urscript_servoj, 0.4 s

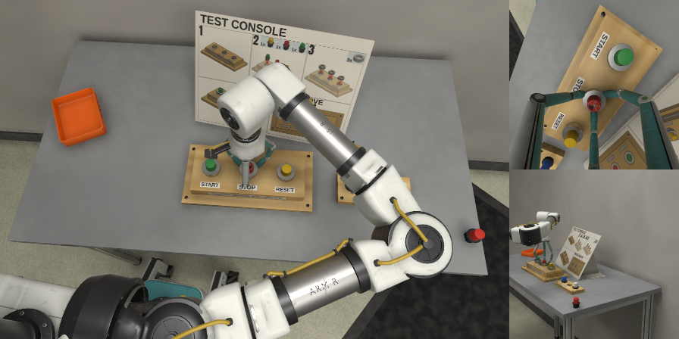R joints 99 65 -83 118 -85 97 -132, 435 -238 68, 0 0 -100, 99 11 0, 40, tips 0 -26 198, 22 14 198, -23 13 198. Torso joints 255. Base. Camera 116 -313 871, 37 7 -93, 17 -98 0
servoj([1.7366, 1.1262, -1.4538, 2.0596, -1.4920, 1.7016, -2.3100])
rq_move(197)
set_thumb([0.000, -0.026, 0.198])
set_index([0.022, 0.014, 0.198])
set_middle([-0.023, 0.013, 0.198])
set_torso([0.255])
set_base([0.000, 0.000, 0.0000])

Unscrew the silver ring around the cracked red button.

servoj([1.7194, 1.1237, -1.4322, 2.0568, -1.4935, 1.7082, -2.8540])
rq_move(219)
set_thumb([0.000, 0.007, 0.186])
set_index([-0.017, -0.013, 0.179])
set_middle([0.018, -0.010, 0.179])
set_base([0.000, 0.000, 0.0002])
